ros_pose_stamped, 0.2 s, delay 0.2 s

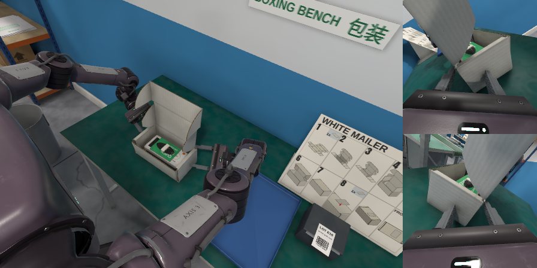R 534 2 60, -35 90 -28, 74 44 51, 61. L 505 223 61, -13 -95 -27, -82 26 -51, 63. Base. Camera 137 -300 732, 55 40 -74, 66 -74 9
right_pose: {position: {x: 0.5337, y: 0.0016, z: 0.0604}, orientation: {x: -0.251, y: -0.758, z: -0.464, w: 0.384}}
right_gripper: {position: 0.0608}
left_pose: {position: {x: 0.5055, y: 0.2229, z: 0.0613}, orientation: {x: 0.338, y: -0.722, z: 0.507, w: 0.328}}
left_gripper: {position: 0.0631}
base: {forward: 0.0000, left: 0.0000, turn_left: 0.000}

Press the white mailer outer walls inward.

right_pose: {position: {x: 0.5331, y: 0.0016, z: 0.0609}, orientation: {x: -0.253, y: -0.753, z: -0.469, w: 0.385}}
right_gripper: {position: 0.0603}
left_pose: {position: {x: 0.5052, y: 0.2251, z: 0.0618}, orientation: {x: 0.339, y: -0.717, z: 0.513, w: 0.327}}
left_gripper: {position: 0.0607}
base: {forward: 0.0000, left: -0.0001, turn_left: 0.000}
